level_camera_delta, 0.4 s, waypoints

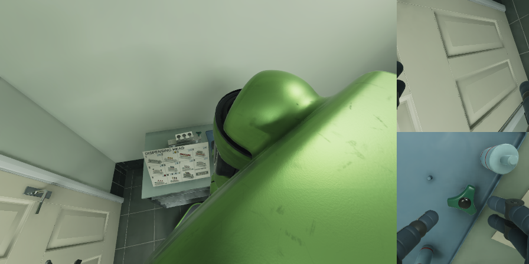R 175 918 437, 0 100 0, -73 0 -68, 55, tips 0 -37 145, 12 36 147, -12 36 147. L -571 806 -162, -65 71 28, 65 71 -27, 126, tips 0 75 145, 12 -74 147, -12 -74 147. Base. Head -52 55. Camera 1014, 0 82 57, 100 0 0

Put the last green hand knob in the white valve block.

R500541501500500500501t500499501i500500500m500500500 L500500500 B500500500 E500500
